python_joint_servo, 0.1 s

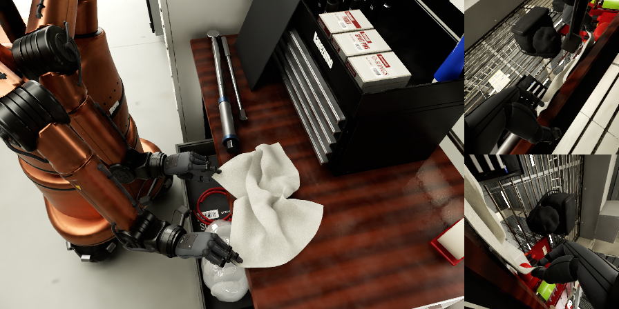R joints 5 87 -16 63 -17 -73 4, 736 -154 752, 89 16 -43, 43 8 90, 0, tips 12 35 105, 15 43 106, 5 38 53, -8 36 47. L joints -51 106 -33 79 83 -75 -14, 564 8 705, 73 47 -50, -48 -16 -86, 31, tips 13 -9 105, 13 -68 105, 5 -37 62, -8 -33 56. Torso joints 23. Camera 854 -364 1417, -32 51 -80, 84 54 1
right.servo_j([0.092, 1.516, -0.273, 1.091, -0.304, -1.269, 0.069])
right.gripper.move(0.000)
right.move_thumb(0.012, 0.035, 0.105)
right.move_index(0.015, 0.043, 0.106)
right.move_middle(0.005, 0.038, 0.053)
right.move_ring(-0.008, 0.036, 0.047)
left.servo_j([-0.887, 1.848, -0.575, 1.385, 1.453, -1.316, -0.243])
left.gripper.move(0.031)
left.move_thumb(0.013, -0.009, 0.105)
left.move_index(0.013, -0.068, 0.105)
left.move_middle(0.005, -0.037, 0.062)
left.move_ring(-0.008, -0.033, 0.056)
torso.move(0.023)

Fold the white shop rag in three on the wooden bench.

right.servo_j([0.091, 1.515, -0.273, 1.093, -0.304, -1.270, 0.068])
right.move_thumb(0.014, 0.051, 0.099)
right.move_index(0.017, 0.027, 0.099)
right.move_ring(-0.008, 0.035, 0.048)
left.servo_j([-0.885, 1.875, -0.591, 1.363, 1.455, -1.349, -0.239])
left.gripper.move(0.027)
left.move_thumb(0.013, -0.012, 0.105)
left.move_index(0.013, -0.064, 0.105)
left.move_middle(0.005, -0.037, 0.063)
